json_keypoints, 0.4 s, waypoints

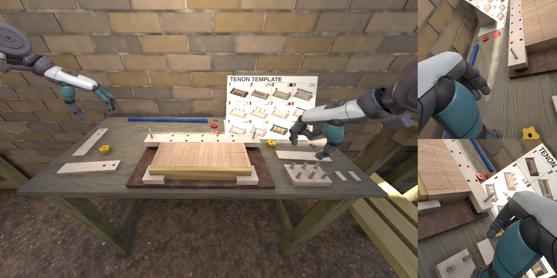R 644 -240 138, 8 -8 -99, 73 68 0, 36, tips 22 18 153, 21 95 155, 8 54 93. L 690 529 175, 1 0 -100, -57 82 0, 68, tips 21 -14 153, 29 -102 155, 6 -102 155. Camera 264 13 420, 79 12 -60, 15 -99 0
{"right": {"points": [634.9, -229.8, 257.2, 623.5, -258.9, 138.0, 664.9, -220.7, 138.0], "thumb": [21.5, 17.7, 153.1], "index": [21.4, 94.9, 154.5], "middle": [8.3, 54.1, 92.8]}, "left": {"points": [689.6, 528.3, 294.8, 665.0, 564.9, 174.9, 715.5, 492.7, 174.8], "thumb": [21.4, -13.7, 153.0], "index": [29.5, -102.3, 155.0], "middle": [5.8, -102.2, 154.6]}}

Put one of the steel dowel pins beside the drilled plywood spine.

{"right": {"points": [620.1, -224.0, 249.5, 621.2, -253.7, 131.7, 648.8, -228.2, 131.6], "thumb": [21.5, 32.8, 153.2], "index": [22.5, 83.9, 154.5], "middle": [8.2, 54.0, 93.6]}, "left": {"points": [689.7, 528.3, 294.8, 664.9, 565.2, 174.8, 715.7, 492.5, 174.7], "thumb": [21.5, -13.1, 153.1], "middle": [5.9, -102.4, 154.7]}}
